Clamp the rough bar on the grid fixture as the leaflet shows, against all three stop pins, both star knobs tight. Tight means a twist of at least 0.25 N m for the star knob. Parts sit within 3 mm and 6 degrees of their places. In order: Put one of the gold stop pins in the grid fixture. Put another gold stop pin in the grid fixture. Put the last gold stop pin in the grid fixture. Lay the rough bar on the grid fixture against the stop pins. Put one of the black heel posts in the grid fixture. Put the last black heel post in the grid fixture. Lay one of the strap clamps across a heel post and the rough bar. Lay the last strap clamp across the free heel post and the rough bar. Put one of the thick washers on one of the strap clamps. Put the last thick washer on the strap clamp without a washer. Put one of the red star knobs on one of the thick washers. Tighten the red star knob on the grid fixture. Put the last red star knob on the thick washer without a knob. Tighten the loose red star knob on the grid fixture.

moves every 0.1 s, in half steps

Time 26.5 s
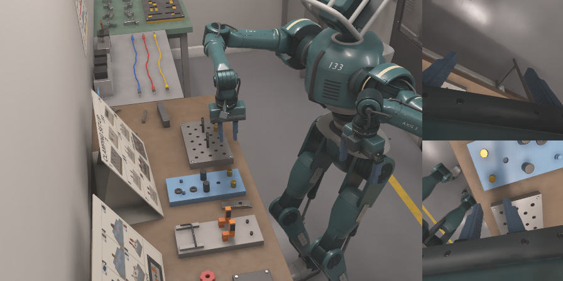C535 R511730584501600499401501490033e502673659 L596716526500600500548500412110e666688508

R503500484e507492483
hold
R499500498
hold
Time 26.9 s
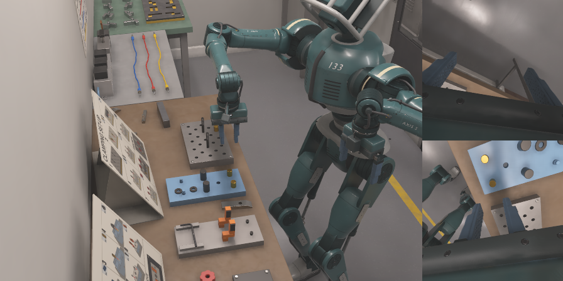C535 R512730582500600499401500490033e503672657 L596716526500600500548500412110e666688508

R500500500
R500504500
R503520501
R504542501
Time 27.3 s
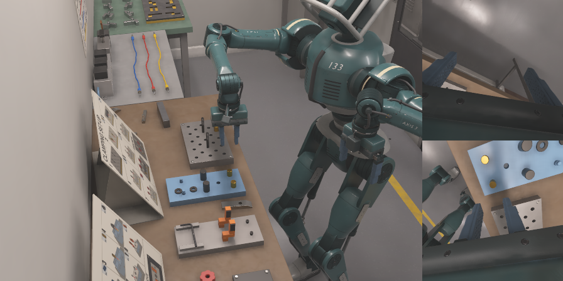C535 R512733582500600499401500490033e503673657 L596716526500600500548500412110e666688508

R503566501
R500582500
R501586502
R501578502
